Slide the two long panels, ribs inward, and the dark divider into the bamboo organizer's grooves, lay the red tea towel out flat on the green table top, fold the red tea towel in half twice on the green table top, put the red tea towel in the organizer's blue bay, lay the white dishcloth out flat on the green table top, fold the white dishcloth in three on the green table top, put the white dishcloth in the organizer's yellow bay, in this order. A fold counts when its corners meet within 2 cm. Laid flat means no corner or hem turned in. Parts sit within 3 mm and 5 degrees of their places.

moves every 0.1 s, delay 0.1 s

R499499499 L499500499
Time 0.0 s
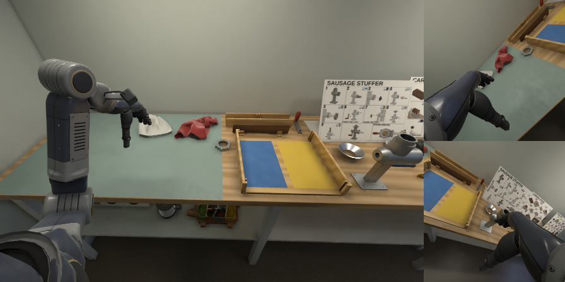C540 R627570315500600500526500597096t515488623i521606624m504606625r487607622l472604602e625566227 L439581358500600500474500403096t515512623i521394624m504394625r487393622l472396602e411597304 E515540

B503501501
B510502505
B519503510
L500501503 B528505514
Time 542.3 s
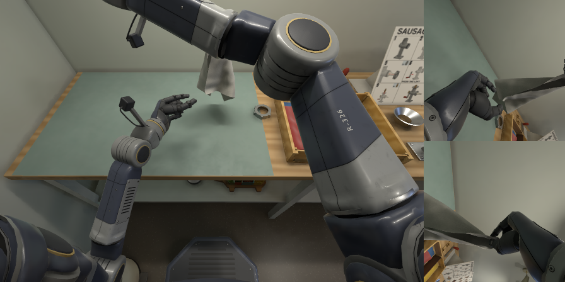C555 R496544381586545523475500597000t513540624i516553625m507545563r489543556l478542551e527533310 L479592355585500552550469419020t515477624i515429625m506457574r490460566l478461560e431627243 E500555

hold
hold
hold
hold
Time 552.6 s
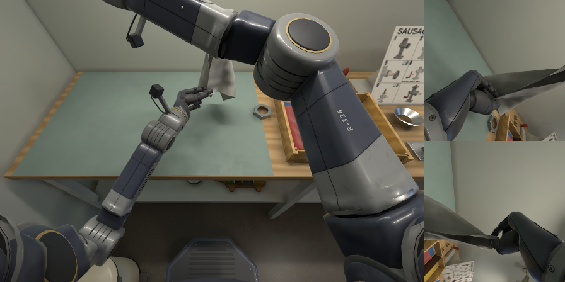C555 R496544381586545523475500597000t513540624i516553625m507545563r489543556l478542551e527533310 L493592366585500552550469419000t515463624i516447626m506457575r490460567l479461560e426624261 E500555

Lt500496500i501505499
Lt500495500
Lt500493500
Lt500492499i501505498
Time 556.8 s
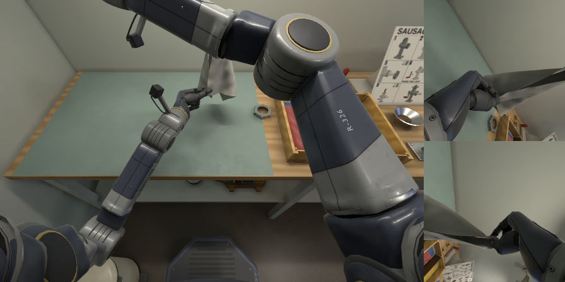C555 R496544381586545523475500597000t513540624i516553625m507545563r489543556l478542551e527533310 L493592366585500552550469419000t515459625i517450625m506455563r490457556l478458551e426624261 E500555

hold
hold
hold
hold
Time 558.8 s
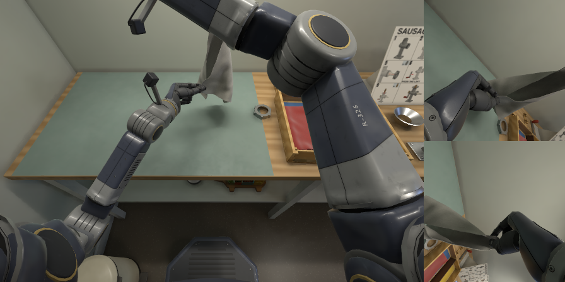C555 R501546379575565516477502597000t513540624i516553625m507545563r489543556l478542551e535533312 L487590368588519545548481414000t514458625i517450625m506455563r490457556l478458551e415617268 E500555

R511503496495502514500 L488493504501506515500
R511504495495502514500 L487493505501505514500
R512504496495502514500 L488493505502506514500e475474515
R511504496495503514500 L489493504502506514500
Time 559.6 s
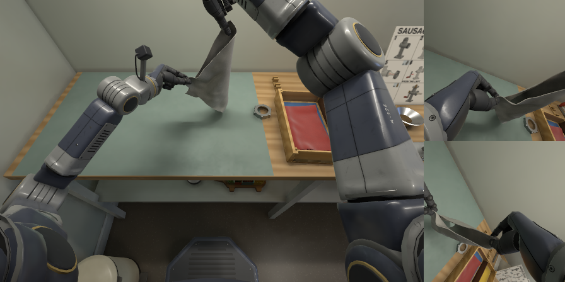C555 R507551377545589499489507599000t513540624i517553625m507545563r489543556l478542551e547536314 L476586372580551532537502407000t513458624i517450625m506455563r490457556l478458551e396596280 E500555

R506504500498512508500 L495493502501504509500
R507505500499513509500 L495493502501504509500e491479509
R507505500499512509500 L495492502501503509500
R507504500498512508500 L495492502501503509500
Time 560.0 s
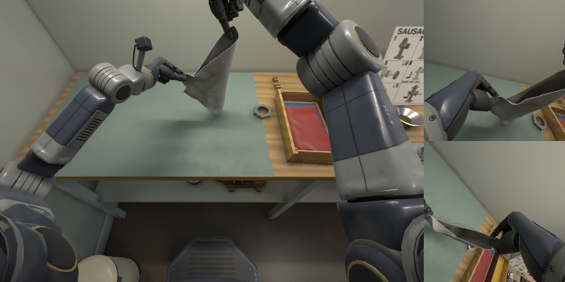C555 R509554377529595488509510599000t512541623i517553625m507545563r489543556l478542551e548537315 L473583373573562529530508405000t513458624i517450625m506455563r490457556l478458551e392588283 E500555

R507504499498513508500 L495493502501504509500
R506505499499512509500 L495493502501504509500
R506504499499512509500 L495493502501503509500
R507504499499512509500 L495493502500503510500
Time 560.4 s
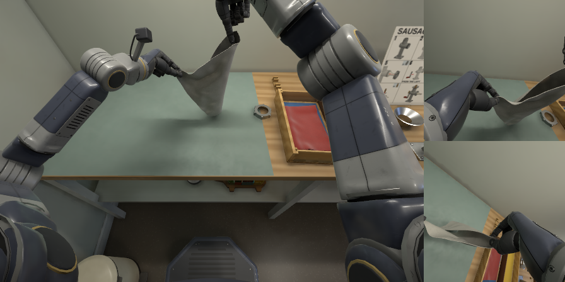C555 R511556377514597482526514596000t512541623i517553625m507545563r489543556l478542551e549539315 L470581375565572526523513404000t513457624i517450625m506455563r490457556l478458551e390581286 E500555

R507505499499512508500 L495493502500504510500
R507506499498512508500 L495492502501504509500e497481506
R506505499498513509500 L495492502501504509500
R506504498499513509500 L494493503501503509500
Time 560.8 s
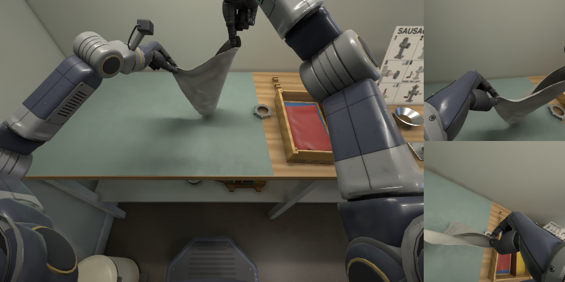C555 R513559377497598479541521589000t512541623i517552625m507545563r489543556l478542551e551541315 L467578376555580523515517403000t512457624i517450625m506455563r490457556l478458551e389572288 E500555

R507505498499512508500e507503501 L496493502501503509500
R506505499498513507500 L498494502501504509500
R505505500497514506500 L499493502501504510500
R504505500497514504500 L499493502501504510500
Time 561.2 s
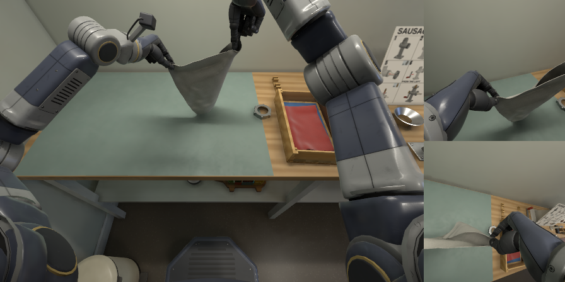C555 R514561377483596478554528579000t512541623i517552625m507545563r489543556l478542551e553543315 L465576377546586521508520402000t512457624i517450625m506455563r490457556l478458551e389566291 E500555

R504506500497514504500 L499493501501504510500
R503506500497514504500t507530485 L499493501501504510500
R504505500497514504500 L500493501501503510500
R504505500498514504500 L500493501501503509500e504483506
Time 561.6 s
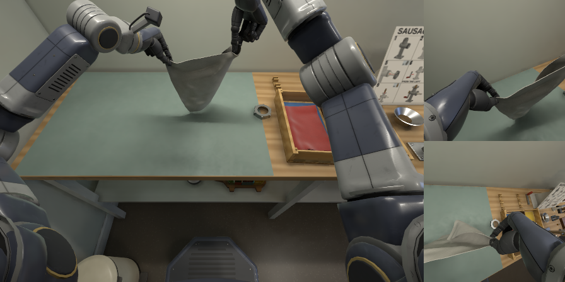C555 R515564378471593478569536562000t512541623i517552625m507545563r489543556l478542551e551544315 L464573379532593520498522402000t511457624i517451625m506455563r490457556l478458551e391560293 E500555

R504505500498514503500 L500493500501504510500
R504505500497514503500 L500493500501504510500
R504505499497514504500 L500493500501504510500
R504505499497514504500 L499493501501504510500t508469484
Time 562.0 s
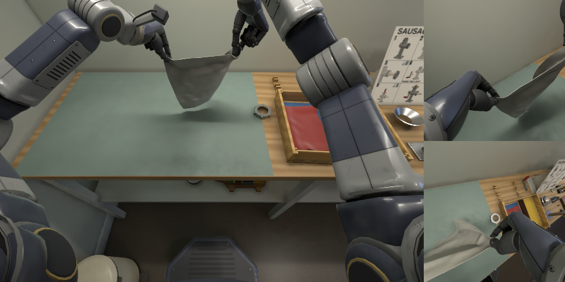C555 R516566378463591481578541547000t512541623i517552625m507545563r489543556l478542551e550544316 L463571379521596520490522403000t511457624i517451625m506455563r490457556l478458551e392553295 E500555

R504505500497514504500 L499494501501504510500
R504505500497514504500 L499494501501504509500
R503504499498513504500 L499494500500503509500
R502503499498510503500 L499496500500502507500
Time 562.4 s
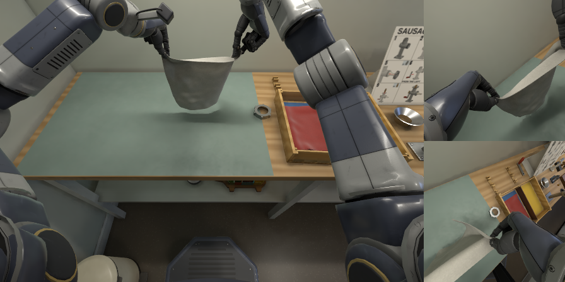C555 R516569379454588486583548528000t512541623i517552625m507545563r489543556l478542551e549545316 L462569380508598520481521404000t511457624i517451625m506455563r490457556l478458551e394548297 E500555

R502502498499506501500e500496499 L500497499501502504500
L500498499e501498501
L500498499500500501500
R502499499500500500500
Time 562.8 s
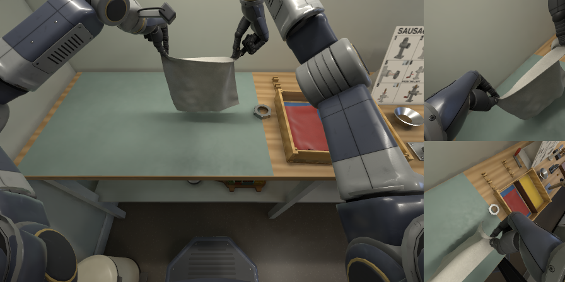C555 R516570379452587488584549523000t512541623i517552625m507545563r489543556l478542551e550544316 L462568380505598520479521405000t511456624i517451625m506455563r490457556l478458551e395547297 E500555

hold
hold
R501499498
hold
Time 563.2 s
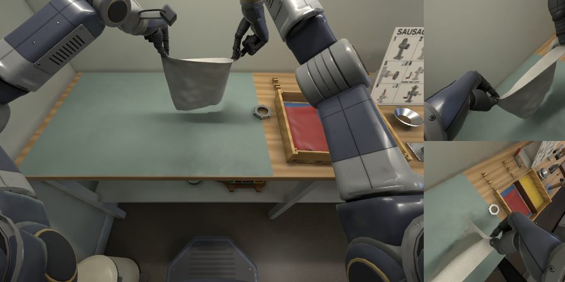C555 R517570379452587488584549522000t512541623i517552625m507545563r489543556l478542551e550544316 L462569380504598520479521404000t511456624i517451625m506455563r490457556l478458551e395547297 E500555

hold
hold
hold
hold
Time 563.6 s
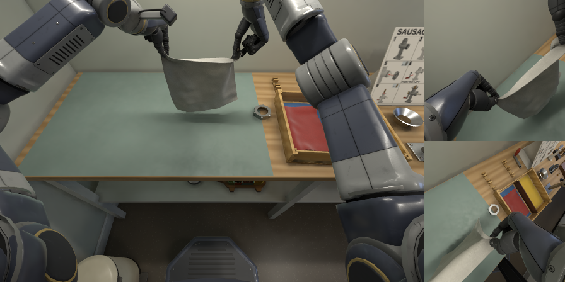C555 R517570379452587488584549522000t512541623i517552625m507545563r489543556l478542551e550544316 L462569380504598520479521404000t511456624i517451625m506455563r490457556l478458551e395547297 E500555

hold
hold
hold
hold
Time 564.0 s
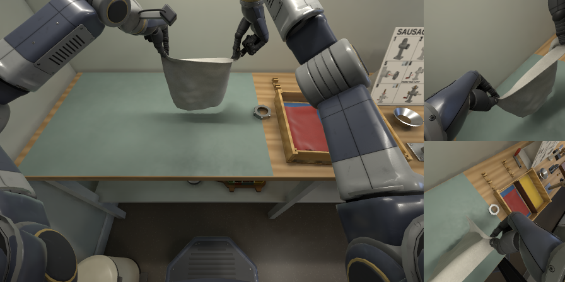C555 R517570379452587488584549522000t512541623i517552625m507545563r489543556l478542551e550544316 L462569380504598520479521404000t511456624i517451625m506455563r490457556l478458551e395547297 E500555

hold
hold
hold
hold
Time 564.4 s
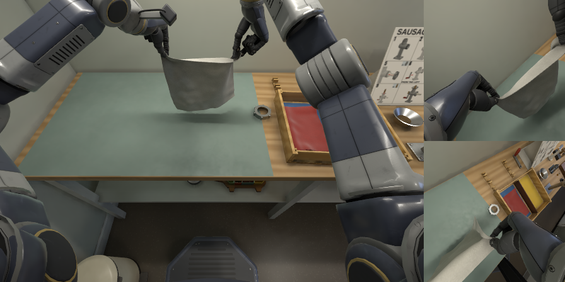C555 R517570379452587488584549522000t512541623i517552625m507545563r489543556l478542551e550544316 L462569380504598520479521404000t511456624i517451625m506455563r490457556l478458551e395547297 E500555

hold
hold
hold
hold
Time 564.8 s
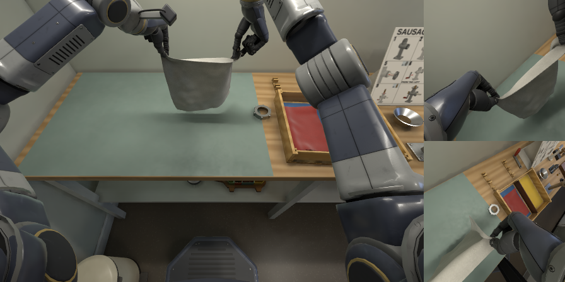C555 R517570379452587488584549522000t512541623i517552625m507545563r489543556l478542551e550544316 L462569380504598520479521404000t511456624i517451625m506455563r490457556l478458551e395547297 E500555

hold
hold
hold
hold
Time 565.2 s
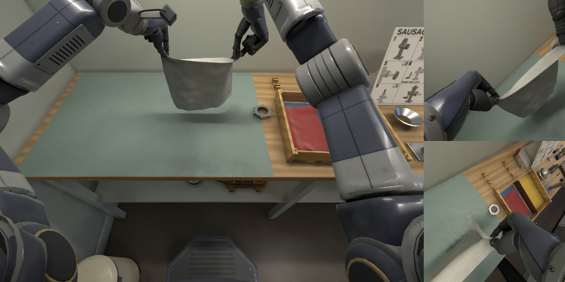C555 R517570379452587488584549522000t512541623i517552625m507545563r489543556l478542551e550544316 L462569380504598520479521404000t511456624i517451625m506455563r490457556l478458551e395547297 E500555

hold
hold
hold
hold
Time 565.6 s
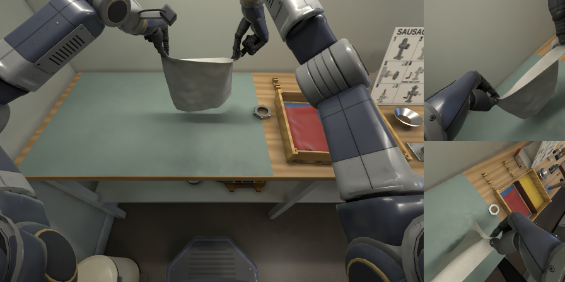C555 R517570379452587488584549522000t512541623i517552625m507545563r489543556l478542551e550544316 L462569380504598520479521404000t511456624i517451625m506455563r490457556l478458551e395547297 E500555

hold
hold
hold
hold
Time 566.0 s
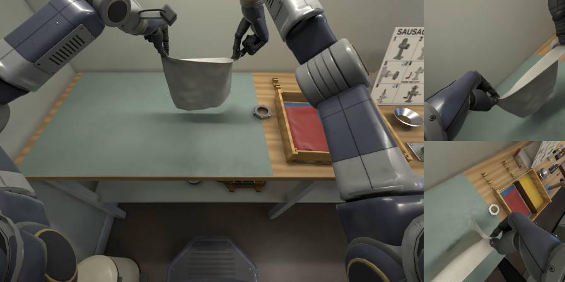C555 R517570379452587488584549522000t512541623i517552625m507545563r489543556l478542551e550544316 L462569380504598520479521404000t511456624i517451625m506455563r490457556l478458551e395547297 E500555

hold
hold
hold
hold
R501502497 L500502496
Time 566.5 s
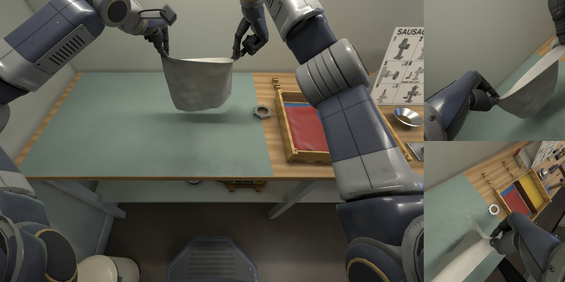C555 R516570379452587488584549522000t512541623i517552625m507545563r489543556l478542551e550544316 L462569380504598520479521404000t511456624i517451625m506455563r490457556l478458551e395547297 E500555

R501505496 L500506494
R502510492e513506500 L500511491
R502514489e520507499 L499515487
R502514486e522508498 L499516483501500500500
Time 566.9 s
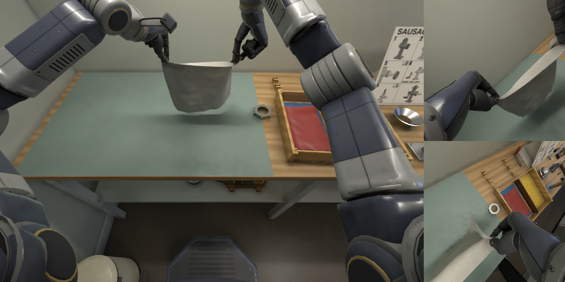C555 R517574376452587488584549523000t512541623i517552625m507545563r489543556l478542551e556547316 L461574376504598520479521405000t511456624i517451625m506455563r490457556l478458551e393550295 E500555

R502513483e521508498 L499515481502501499500
R502513481e521509497 L499514480503501499500e488510488
R502514480 L499514480502501500500
R502514480e517510497 L499513480502501500500
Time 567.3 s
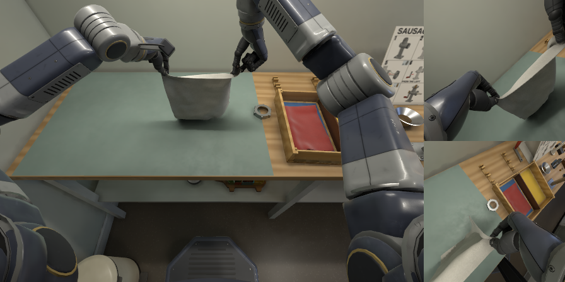C555 R517580370452587488584549523000t512541623i517552625m507545563r489543556l478542551e565552315 L461580369506597524478524406000t511456624i517451625m506455563r490457556l478458551e387555290 E500555

R502515480 L500514479502501499500
R502515482e517506496 L499515481503501500500
R502516483 L499516482503501500500
R503517483e516502495 L499517483503502499500e493514486
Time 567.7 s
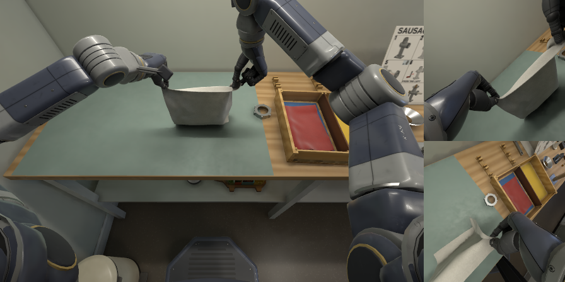C555 R517586362452587488584549523000t512541623i517552625m507545563r489543556l478542551e572555313 L461586361507596527477528407000t511456624i517451625m506455563r490457556l478458551e383560285 E500555

R502518483e517497494 L499518483503502499500
R501518483 L499519483503501500500
R501518483e513501494 L499519483503501500500
R501518484e513494494 L499518484503501499500
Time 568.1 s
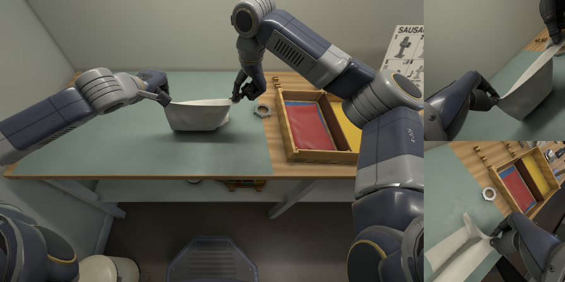C555 R517595355452587488584549523000t512541623i517552625m507545563r489543556l478542551e579555310 L461594354509594532475533409000t511457624i517451625m506455563r490457556l478458551e380568278 E500555

R501518485e512494495 L499519484503502499500
R501519485e510496496 L499519483503502500500
R501518484e510497496 L500518483503501500500
R501517483 L500517483503501499500
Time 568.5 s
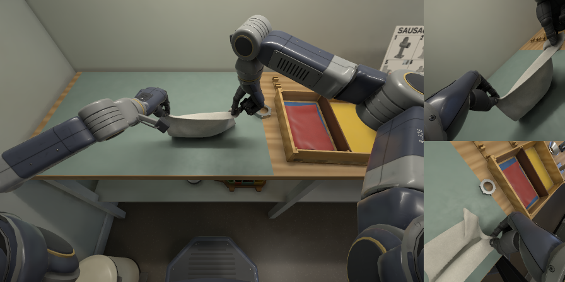C555 R516604349452587488584549523000t512541623i517552625m507545563r489543556l478542551e584553308 L461603347511593536473537411000t511457624i517452625m506455563r490457556l478458551e379578269 E500555

R502518483 L500518483503502499500
R502517484e508507495 L500518483504502499500
R502517484 L499518483504501499500
R502518484 L498518483503501499500
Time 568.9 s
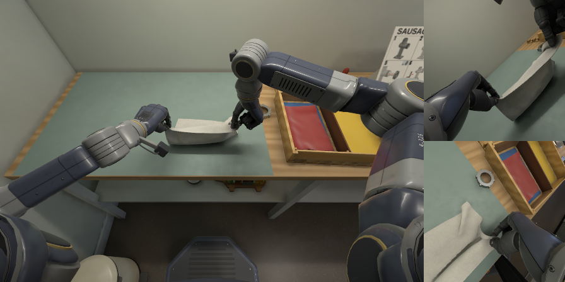C555 R517612342452587488584549522000t512541623i517552625m507545563r489543556l478542551e587557307 L461611340514590540472543414000t510457624i517452625m506455563r490457556l478458551e379588256 E500555

R502518484 L498519483503502500500
R502518484 L498519484504502500500
R502518484500500500500 L499518484504501499500
R502518483 L499518483503501499500
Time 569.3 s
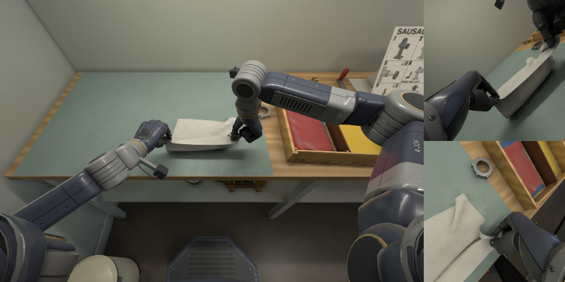C555 R517620335452587488584550522000t512541623i517552625m507545563r489543556l478542551e589562305 L461619334516588545471548417000t510457624i517452625m506455563r490457556l478458551e382595241 E500555

R502517483e505507496 L498519482502501500500
R502516483 L499518482501501500500
R502515483 L499516482e503499478
R502515483 L499516483e500494483
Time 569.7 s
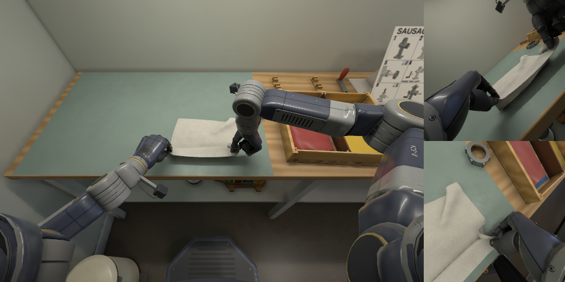C555 R517628327452587488584550522000t512541623i517552625m507545563r489543556l478542551e591566303 L461627325518587547470550419000t510457624i517452625m506455563r490457556l478458551e385597229 E500555

R503514483e504515494 L499515484500500501500e499494486
R502510487 L499512488
R501506492 L499508492e499497495
L499504496
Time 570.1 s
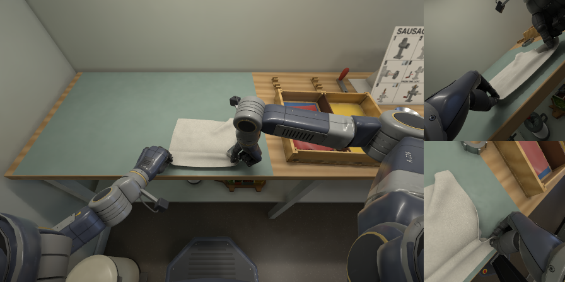C555 R517632323452587488584550522000t512541623i517552625m507545563r489543556l478542551e592571301 L461631321517587547470550419000t510457624i517452625m506455563r490457556l478458551e385596224 E500555

hold
hold
hold
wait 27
R502499498 L498500498
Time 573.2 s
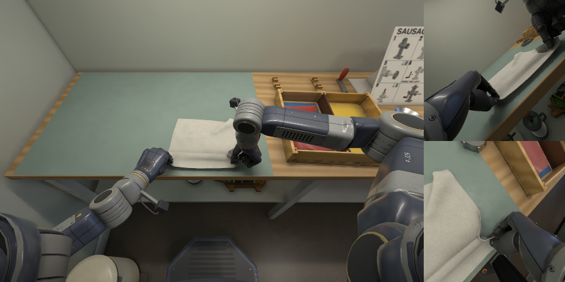C555 R517633323452587488584550522000t512541623i517552625m507545563r489543556l478542551e592571301 L461632321518587547470550419000t510457624i517452625m506455563r490457556l478458551e385596224 E500555

R502499496 L497500496e496494500
R503499494 L497501493
R504499492i506471484 L497501492i506529483e496493496
R504499493t506521491i504479490m500500502r500500502l500499501 L497501493t507478490i504520489m500500502r500501502l500501501
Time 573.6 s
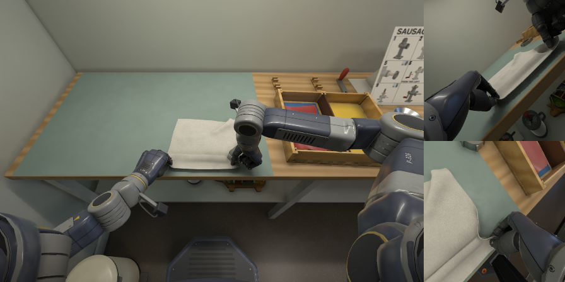C555 R518632320452587488584550522000t512540623i517552625m507545563r489543556l478542551e593571300 L460632318518587547470550419000t510457624i517452625m506455563r490457556l478458551e384594222 E500555

R504500496t504507498i501494497m500498504r500499503l501499503 L497501495t506492497i501506497m500501507r500501504l501502505e496494500
R505500498t503489501i498512500m499499509r501498508l501498507 L496500495t505512501i498486501m500501507r500503507l501503506e495492501
R508499498t503496501i499507501m499501507r500499505l501499504 L496500494t505505501i499492501m500500506r500502507l501501505e495491499
R511498498t502488500i498515500m500500504 L496500492t506513500i498484500m500500506r500501505e495490497
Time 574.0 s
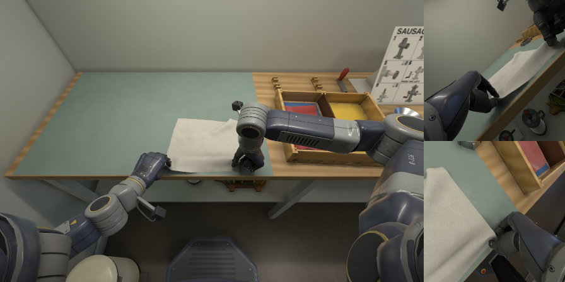C555 R520632319452587488584549522002t515534624i516558625m506544571r490541563l479540556e595571299 L459632317517587547470550419000t514464624i516443625m506456570r490460563l479461556e383591221 E500555

R513497498t500496500i499505500m500500502r500500502l500500502 L496499491t502505500i499494500m500501504r500500502l500500502e494488496
R514497498t500494500i499507500 L495498491t500509500i499491500m500500502r500500502l500500502e494487497
R514497498t500497500m500500502r500500502 L495497492t499504500i499496500e493485498
R513492498t500496500r500500502l500500501 L494492493t499505500i499495500l500500501e492483500
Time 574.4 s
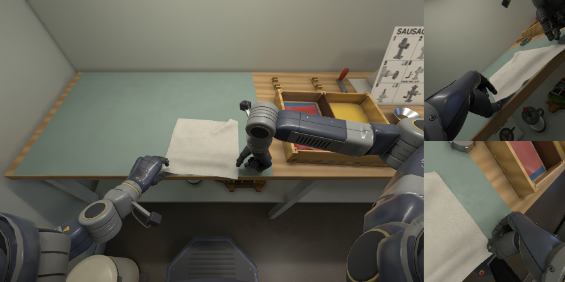C555 R525632319452587488584550522012t515528624i515566625m506544573r490541565l479540558e600570295 L457631313517587547470550419012t516472624i515434625m506456574r490460566l479461559e380585220 E500555

R512486499t500497500i500503500 L494486494t500503500i500497500l500500501e489479504
R511483501500499500500l500499501 L494483497t500503500e485475514
R509482503501497499500 L495481501499500500500
R505483507502493496500 L497483507496499501500e484471536
